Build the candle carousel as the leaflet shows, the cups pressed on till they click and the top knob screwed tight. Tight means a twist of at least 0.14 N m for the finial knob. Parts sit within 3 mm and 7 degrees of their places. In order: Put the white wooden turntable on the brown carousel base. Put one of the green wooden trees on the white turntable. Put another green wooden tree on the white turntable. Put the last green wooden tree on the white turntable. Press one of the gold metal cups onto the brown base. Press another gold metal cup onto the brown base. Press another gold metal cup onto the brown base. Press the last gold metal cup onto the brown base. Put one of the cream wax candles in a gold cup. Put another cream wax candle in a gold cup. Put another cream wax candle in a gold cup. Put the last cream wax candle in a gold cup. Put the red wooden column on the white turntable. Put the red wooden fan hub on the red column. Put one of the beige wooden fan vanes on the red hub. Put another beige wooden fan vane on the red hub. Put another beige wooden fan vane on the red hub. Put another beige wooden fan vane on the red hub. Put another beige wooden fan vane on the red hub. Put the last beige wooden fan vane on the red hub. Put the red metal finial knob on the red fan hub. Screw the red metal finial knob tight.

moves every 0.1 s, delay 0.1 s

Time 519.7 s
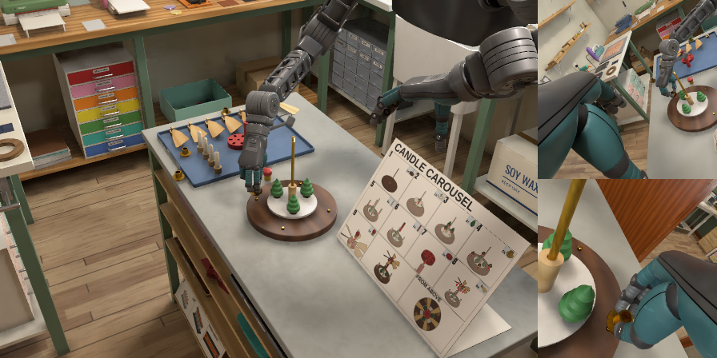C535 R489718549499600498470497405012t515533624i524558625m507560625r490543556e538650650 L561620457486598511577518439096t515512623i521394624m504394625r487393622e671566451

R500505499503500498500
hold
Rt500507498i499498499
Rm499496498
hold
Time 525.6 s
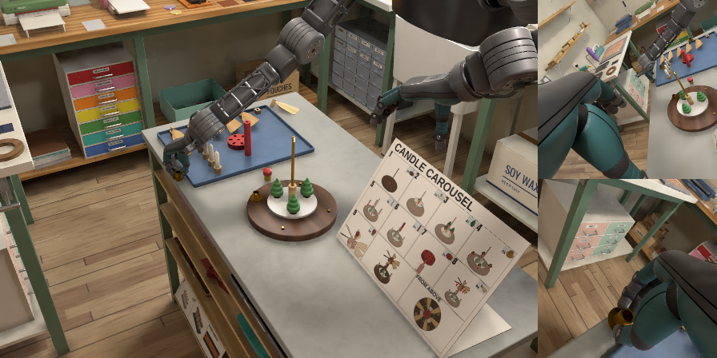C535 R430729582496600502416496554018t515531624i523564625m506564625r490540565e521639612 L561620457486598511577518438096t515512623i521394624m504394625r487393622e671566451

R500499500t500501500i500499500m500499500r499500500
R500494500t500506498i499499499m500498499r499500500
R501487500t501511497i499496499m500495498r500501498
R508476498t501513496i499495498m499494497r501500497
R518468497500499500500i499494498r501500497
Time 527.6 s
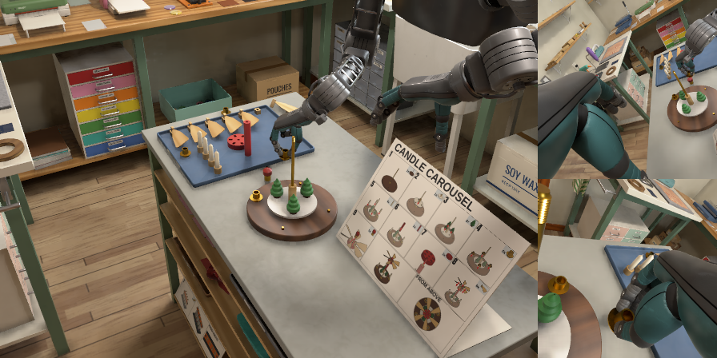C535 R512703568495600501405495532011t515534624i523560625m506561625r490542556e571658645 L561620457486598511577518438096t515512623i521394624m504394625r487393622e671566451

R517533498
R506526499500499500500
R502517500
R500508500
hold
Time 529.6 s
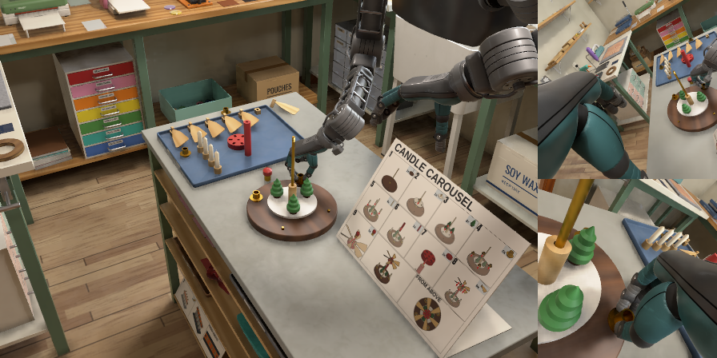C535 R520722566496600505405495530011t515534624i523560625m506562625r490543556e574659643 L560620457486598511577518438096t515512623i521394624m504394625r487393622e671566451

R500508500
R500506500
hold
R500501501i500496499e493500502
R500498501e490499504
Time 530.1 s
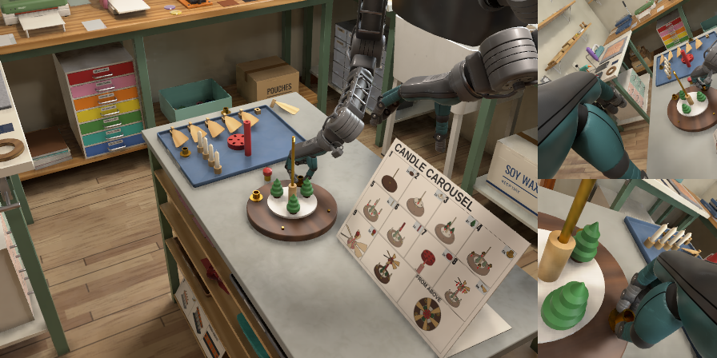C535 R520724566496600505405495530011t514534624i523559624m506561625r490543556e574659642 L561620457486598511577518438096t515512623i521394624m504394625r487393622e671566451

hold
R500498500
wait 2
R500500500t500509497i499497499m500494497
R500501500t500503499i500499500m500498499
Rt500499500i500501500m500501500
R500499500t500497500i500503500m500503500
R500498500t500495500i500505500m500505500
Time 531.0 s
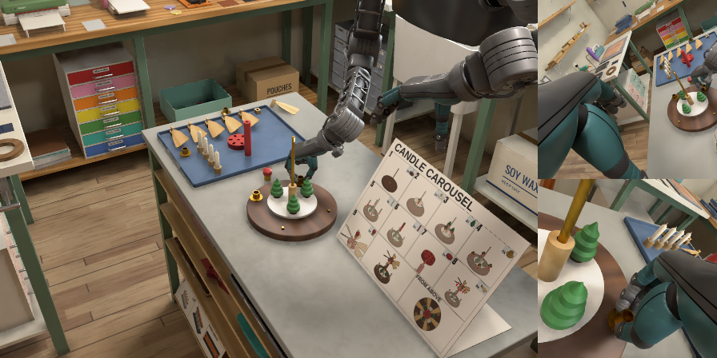C535 R520724566496600505405495530013t515533624i524560625m506562625r490543556e571659643 L560620457486598511577518438096t515512623i521394624m504394625r487393622e671566451

R500496500t500490500i500510500m500510500r500498504
R501492499m500507500r500499505
R499486500m500504500r500499505
R490481505r500499505
R478478512r500499505
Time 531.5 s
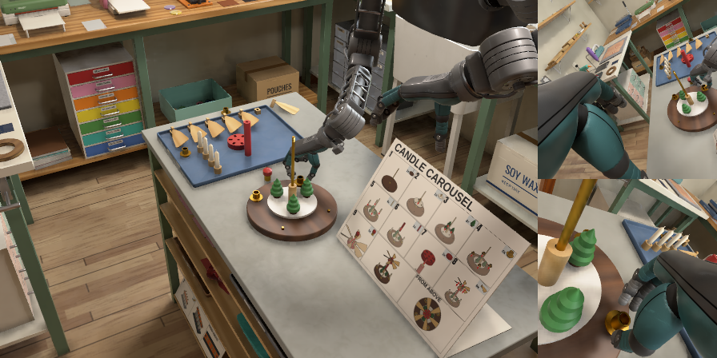C535 R520720566496600505405495530033t515523624i524570625m507571625r490542561e571659643 L561620457486598511577518438096t515512623i521394624m504394625r487393622e671566451

R462480520r500499504
R450485526499500500500r500499502e475494519
R442488530e472493521
R441489531e473491519
R442490532499500500500e475490517
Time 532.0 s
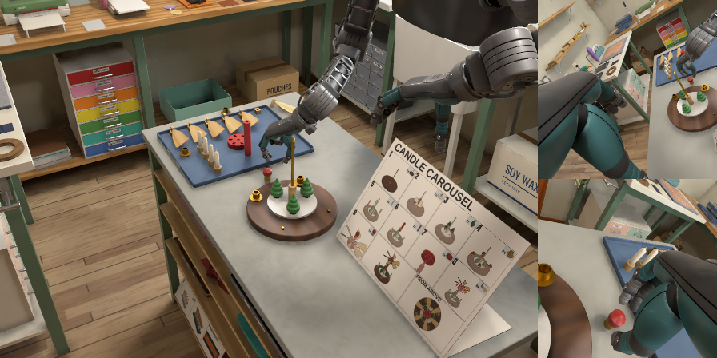C535 R500711577496600504405495530034t515522624i524571625m507571625r490540566e562656652 L560620457486598511577518439096t515512623i521394624m504394625r487393622e671566451

R442492533e475489517
R441492533e475489514
R441492531499500500500e474489511
R441491531e474488509
R441492531
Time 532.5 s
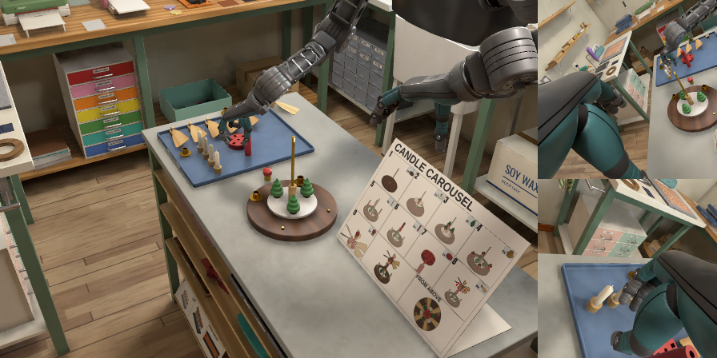C535 R470707593496600503405496530034t515522624i524571625m507571625r490540566e549651659 L561620457486598511577518439096t515512623i521394624m504394625r487393622e671566451

R442494530499500500500
R443499529
R448510527
R455523523499500501500
R470533515
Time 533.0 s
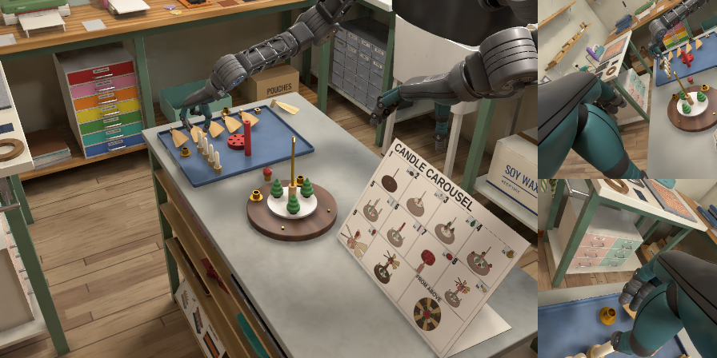C535 R441706609497600502405496530034t515522624i524571625m507571625r490540566e536645659 L560620457486598511577518439096t515512623i521394624m504394625r487393622e671566451

R484535508
R495528502
R499519500
R500509500
hold
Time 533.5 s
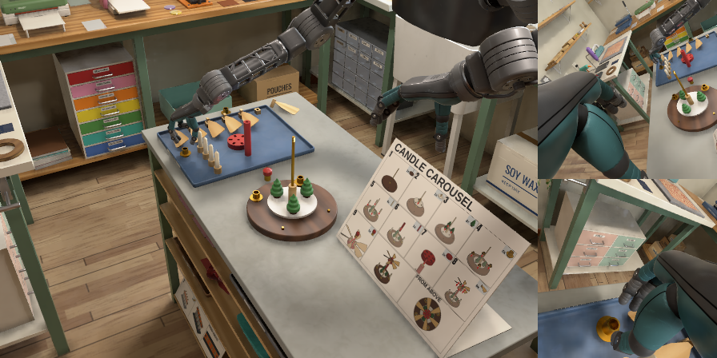C535 R432720613496600501405496530034t515522624i524571625m507571625r490540566e532646652 L561620457486598511577518438096t515512623i521394624m504394625r487393622e671566451

hold
R500509500
R500517500
R500518499
R499513499t500505500i500495500m500494500e496499494
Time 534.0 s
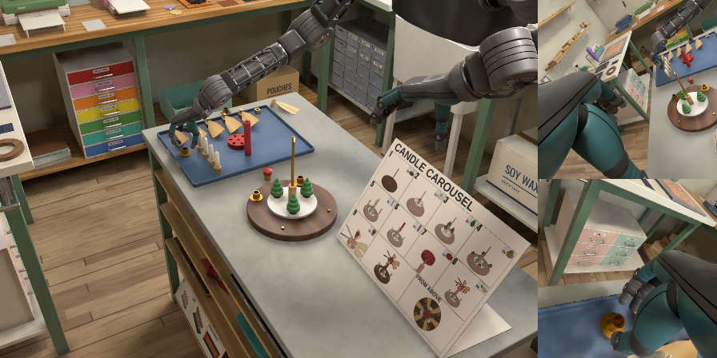C535 R432724613496600501405496530034t515522624i524571625m507571625r490540566e532646650 L560620457486598511577518438096t515512623i521394624m504394625r487393622e671566451

R499508500t500511500i500489500m500488500
R500504501
R500501500t500505500i499496500m500495500
Rt500502500i499497500m500501500
Ri499499500m500498499
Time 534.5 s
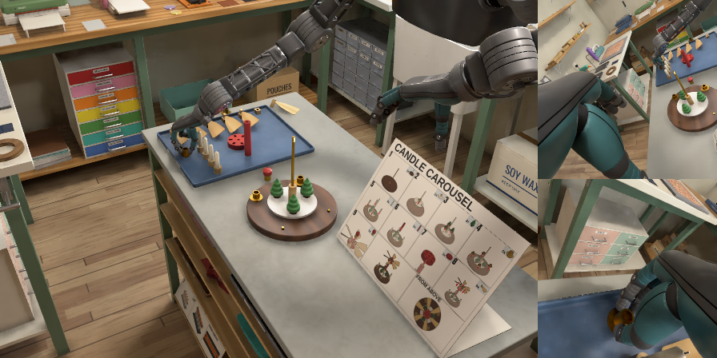C535 R432728613496600501405496530015t515531624i524561625m507561625r490540566e531646648 L560620457486598511577518438096t515512623i521394624m504394625r487393622e671566451

Rt501506498i499496499m499495498r500500498
R500499500t501508498r500500497
R500494500
R500486500t501508498i500495499m500495499r500500497
R502471500r500500497
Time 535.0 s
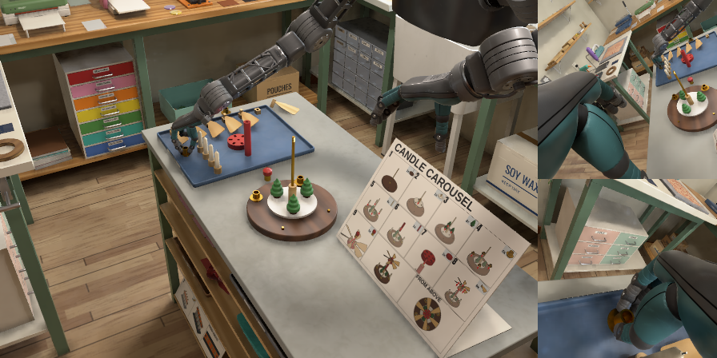C535 R432727613496600501405496530013t515532624i523560625m506560625r490540563e531646649 L561620457486598511577518438096t515512623i521394624m504394625r487393622e671566451

R507457500500498500500t500508498
R518452497500495500500t500509497i499495498m500495498r500500497
R531456493500492500500t500511497i499495498m500494498
R547471488500488499500t501512496i499494498m500494497r500501497e521493539
R557486485500484499500t501513496m500493497e524491538
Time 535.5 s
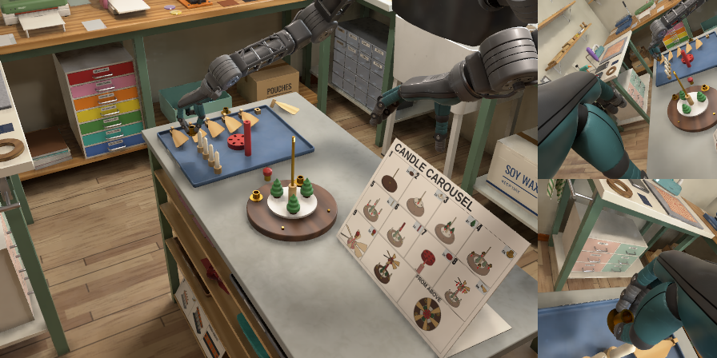C535 R441706611495600500403495522012t515532624i524559625m506559626r490540559e536644662 L560620457486598511577518439096t515512623i521394624m504394625r487393622e671566451

R562494483500482499500e525491534
R563496480500482499500r500501499e523491529
R561497477500482500500e520491524
R560499474500481500500
R559499470500481499500r500501499
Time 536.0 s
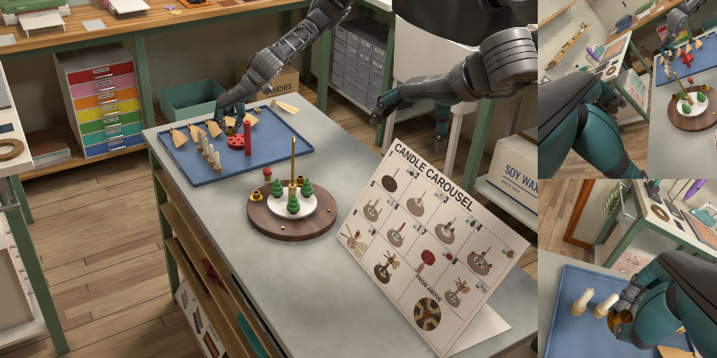C535 R472703601495600500401495491012t515533624i524559625m506559625r490542557e548640678 L560620457486598511577518439096t515512623i521394624m504394625r487393622e671566451

R558498468500481499500
R555496465499481499500
R553496462499482499500
R550496459500482499500e503509491
R548497456500482500500e500511486
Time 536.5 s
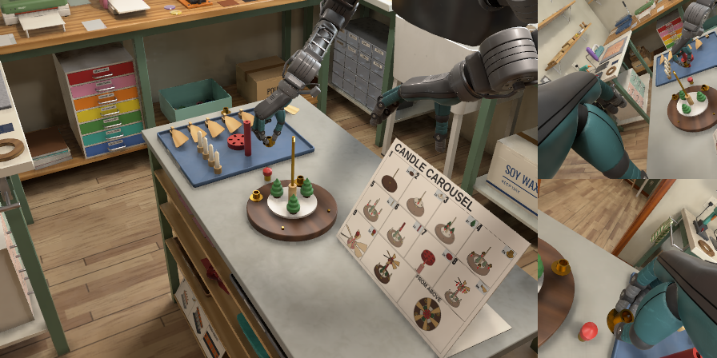C535 R501701583497600498409496459012t515533624i524559625m506559625r490543556e555640680 L560620457486598511577518438096t515512623i521394624m504394625r487393622e671566451

R545497455500481500500e500514481
R545498453499481499500e502516476
R542499452499481499500e500517472
R539499451500482499500e498517468
R536500449500483500500e497518463
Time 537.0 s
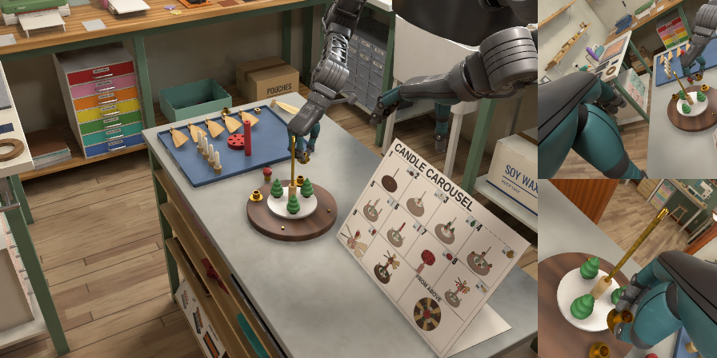C535 R523700559497600497428496431012t515533624i524559625m506559625r490543556e555648670 L561620457486598511577518438096t515512623i521394624m504394625r487393622e671566451

R533503449499484500500
R527517457500487499500
R519530468500491499500
R511536481500495500500
R506534491499497500500
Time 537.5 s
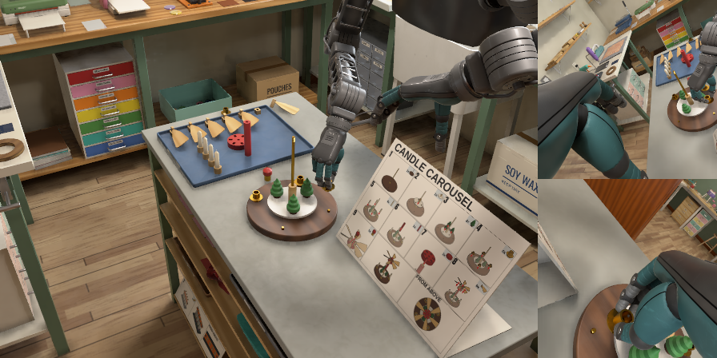C535 R537708537499600497445497417012t515533624i524559625m506559625r490543556e555655651 L560620457486598511577518438096t515512623i521394624m504394625r487393622e671566451

R502526497
R501517500
R500508500
hold
hold
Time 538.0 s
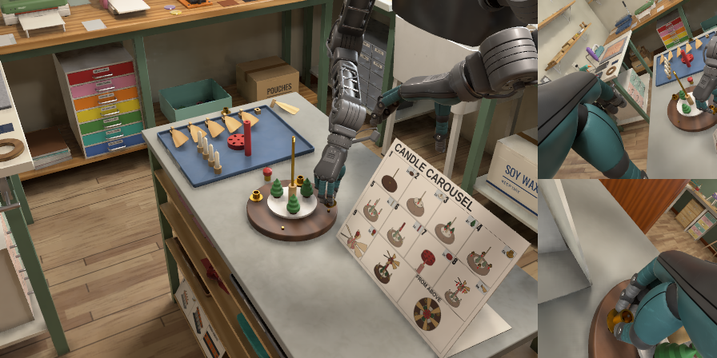C535 R538718535499600496446496416012t515533624i524559625m506559625r490543556e557656648 L561620457486598511577518438096t515512623i521394624m504394625r487393622e671566451

hold
R500503501500500501500
R500505500
R500506500499500501500
R500504499499500502500
R500503500
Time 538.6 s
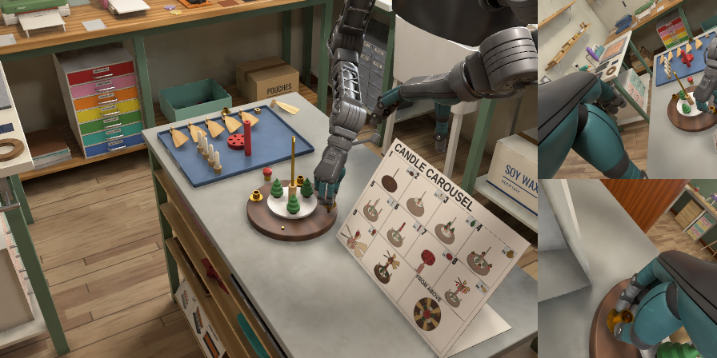C535 R538720535498600496446495416012t515533624i524559625m506559625r490543556e557657648 L561620457486598511577518439096t515512623i521394624m504394625r487393622e671566451

hold
hold
hold
R500501500
R500503500
R499504500
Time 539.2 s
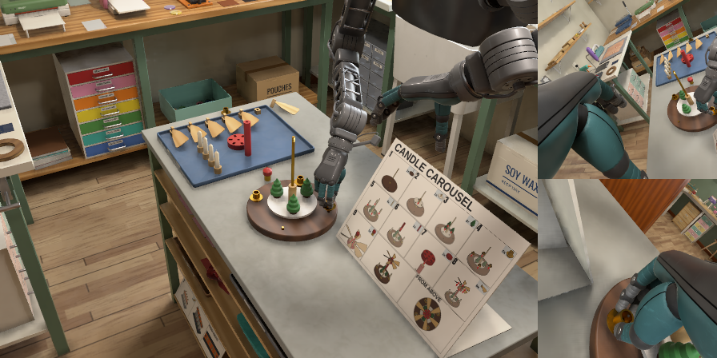C535 R538721535496600495447494416012t515533624i524559625m506559625r490543556e558657648 L561620457486598511577518439096t515512623i521394624m504394625r487393622e671566451

R500505500
R500506500
R501507500
R500505500
R499503501
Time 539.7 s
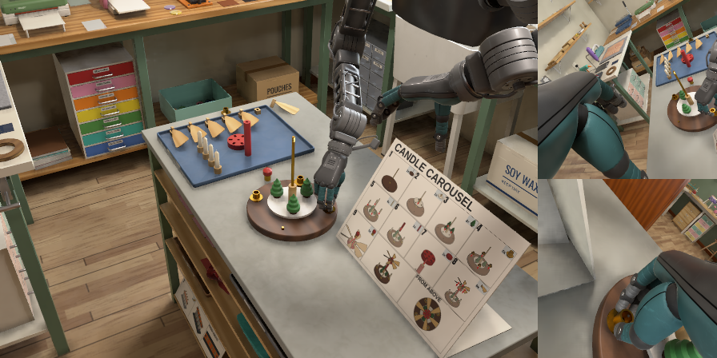C535 R538724535496600495447494416012t515533624i524559625m506559625r490543556e559657647 L561620457486598511577518438096t515512623i521394624m504394625r487393622e671566451

R500499501
R500496501
R500496501
L500500500
Rt500512497
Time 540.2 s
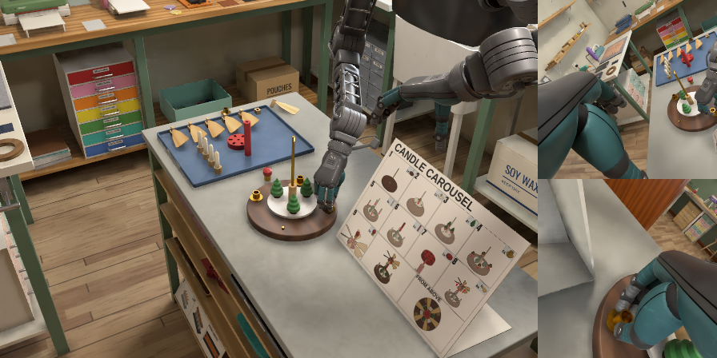C535 R538723536496600496447494416012t515533624i524559625m506559626r490543556e559657648 L561620457486598511577518439096t515512623i521394624m504394625r487393622e671566451

hold
Rt500508498i499495499m500495498
R499499499t500503499i500499499m500498499
R499500499t500499500i500501500m500501500
Rt500497500i500504500m500503500
R500499500t500496499i500506500m500506500
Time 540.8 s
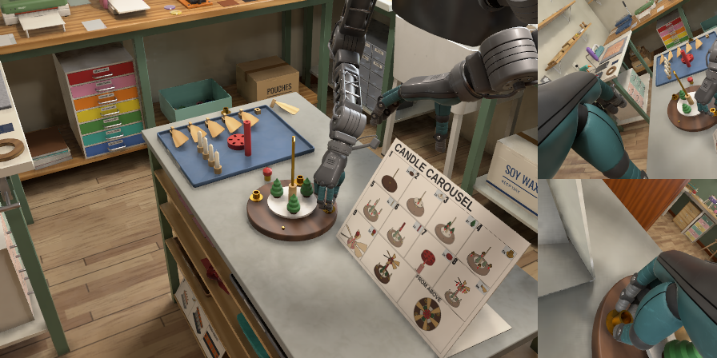C535 R538723535496600495447494416015t515530624i524560625m507560626r490543556e559657648 L561620457486598511577518439096t515512623i521394624m504394625r487393622e671566451

R500498501t500491499i500510500m500511499r500498504
R500496501t500491500m500509500r500497506e495498502
R500485501t500496500r500498508
R500472503i500502500
R497458510500502500500t500501500r500500504
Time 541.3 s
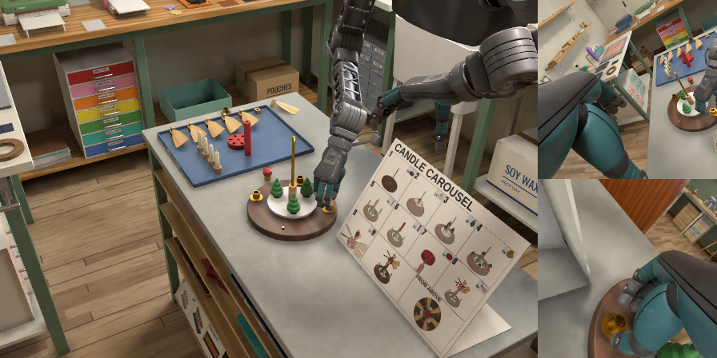C535 R538718536496600495447494416034t515521624i524570625m507571625r490540563e557656648 L560620457486598511577518438096t515512623i521394624m504394625r487393622e671566451

R492452520500504500500
R486463535500507500500r500500502
R482482548501510500500
R480498557501513499500e501480546
R478505559500515499500
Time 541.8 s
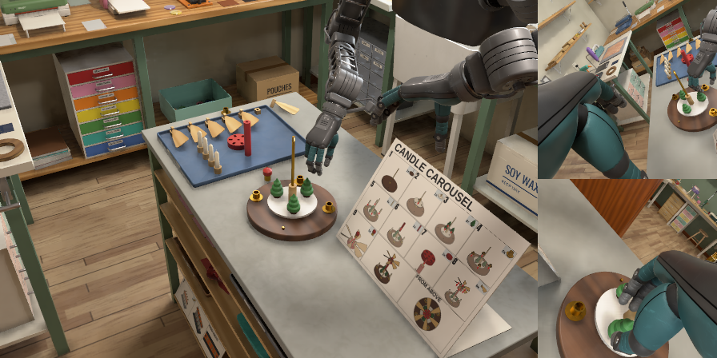C535 R532702552496600496437494423034t515522624i524571625m507571626r490540566e556652662 L561620457486598511577518439096t515512623i521394624m504394625r487393622e671566451

R476508560500516500500
R477508559501516500500
R476507558501516500500
R475506558501516500500e502469534
R474506559500516500500e500467531
